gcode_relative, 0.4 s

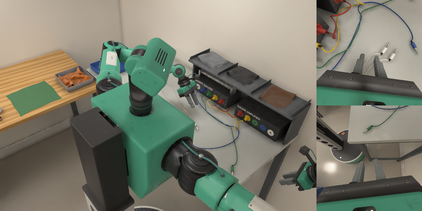R 443 -391 984, -10 59 -80, 99 15 -1, 26. L 557 208 925, 8 -58 -81, -99 -16 1, 26. Base. Camera -343 -571 1891, 49 59 -64, 77 -64 0

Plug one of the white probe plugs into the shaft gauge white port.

T2 G91 G1 X-20.6 Y-11.3 Z-12.5 A-0.2 B-0.3 C-15.0 S25.6
